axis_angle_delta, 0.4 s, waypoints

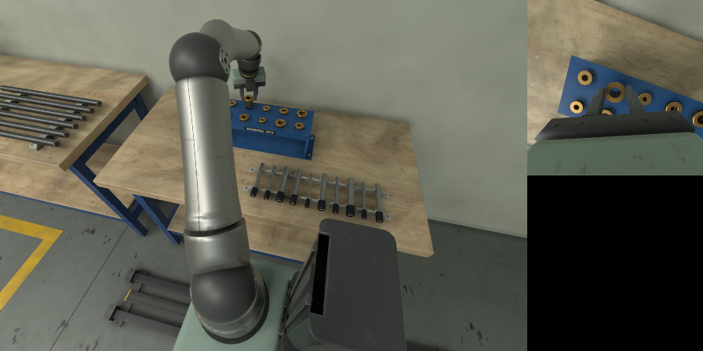R 190 -672 180, 12 -23 -97, -91 -42 -1, 38. Base. Camera -50 78 727, 14 -58 -80, -97 -24 0

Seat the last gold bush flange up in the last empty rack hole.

position: 0.0 0.0 -0.3; gripper: 0.0
base: 0.0 0.0 0.0
